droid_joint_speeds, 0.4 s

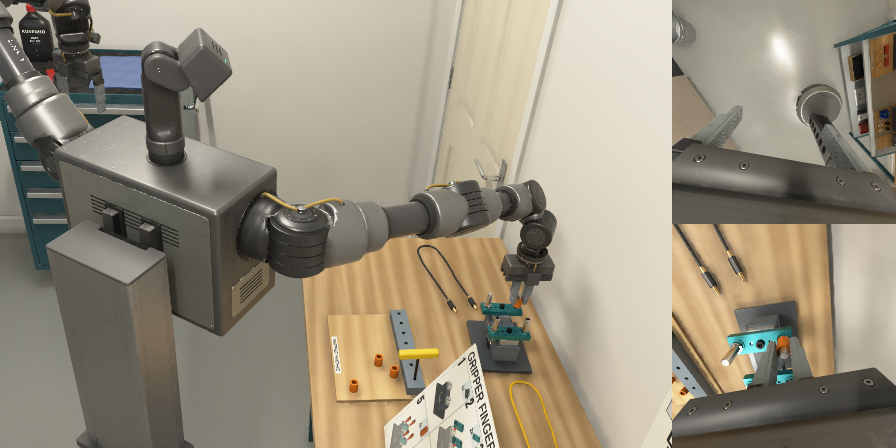R joints 85 31 -135 23 -62 41 60, 616 -567 129, 0 0 -100, 56 -83 0, 18. L joints 1 137 -7 116 -60 38 124, 345 530 445, 0 0 -100, 0 -100 0, 110. Torso joints 926. Base. Camera -740 -729 1201, 74 37 -57, 48 -87 6

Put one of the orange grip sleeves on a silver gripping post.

[0.02, 0.02, 0.06, 0.03, -0.04, -0.06, -0.03, 0.67, 0.01, 0.00, -0.01, 0.00, 0.00, 0.00, 0.00, 0.00, 0.000, 0.000, 0.000, 0.000]
